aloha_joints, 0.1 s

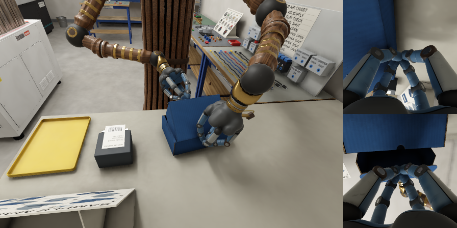R joints 59 47 -131 118 -41 -54 44, 611 25 135, 87 41 -28, -9 69 72, 0, tips 0 -9 180, 12 0 179, 0 9 179, -12 1 180. L joints 22 69 -92 55 91 -71 -92, 815 75 81, -7 -29 -95, 53 80 -29, 7, tips 0 17 176, 9 5 173, 4 -9 175, -6 3 175. Torso joints 501. Base. Camera 1204 -123 549, -76 12 -64, 10 99 6
[0.382, 1.207, -1.601, 0.964, 1.583, -1.239, -1.604, 0.03, 0.000, 0.017, 0.176, 0.009, 0.005, 0.173, 0.004, -0.009, 0.175, -0.006, 0.003, 0.175, 1.023, 0.813, -2.293, 2.061, -0.719, -0.951, 0.771, 0.00, 0.000, -0.009, 0.180, 0.012, 0.000, 0.179, 0.000, 0.009, 0.179, -0.012, 0.001, 0.180, 0.501, 0.000, 0.000, 0.000]

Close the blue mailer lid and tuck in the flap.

[0.383, 1.205, -1.602, 0.966, 1.582, -1.235, -1.599, 0.05, 0.000, 0.019, 0.177, 0.016, 0.001, 0.177, 0.003, -0.011, 0.177, -0.008, 0.003, 0.177, 1.001, 0.803, -2.266, 2.012, -0.705, -0.921, 0.779, 0.00, 0.000, 0.002, 0.173, -0.004, 0.000, 0.170, 0.000, -0.006, 0.169, 0.005, 0.000, 0.170, 0.501, 0.000, 0.000, 0.000]
